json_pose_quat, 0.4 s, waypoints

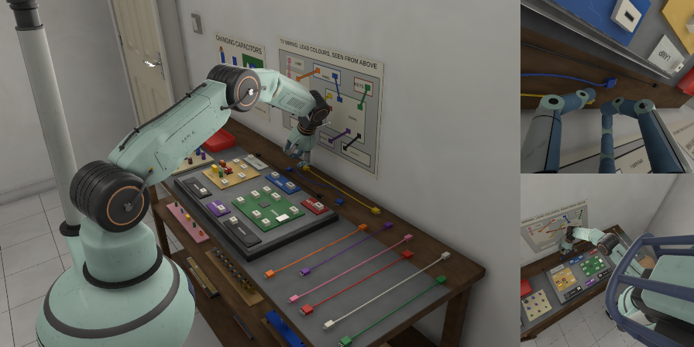R 651 286 63, 4 47 -88, 7 88 47, 23, tips 0 -28 146, -2 -1 132, -25 14 146. Base. Camera -118 -802 758, 43 76 -49, 84 -53 -8
{"arm": {"position": [0.651, 0.286, 0.063], "rotation": [0.009, 0.037, 0.969, 0.242], "gripper": 0.023, "thumb": [0.000, -0.028, 0.146], "index": [-0.002, -0.001, 0.132], "middle": [-0.025, 0.014, 0.146]}, "base": [0.000, 0.000, 0.000]}

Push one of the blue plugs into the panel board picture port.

{"arm": {"rotation": [0.010, 0.036, 0.969, 0.243], "gripper": 0.033, "thumb": [0.000, -0.028, 0.147], "index": [-0.016, -0.009, 0.113]}}
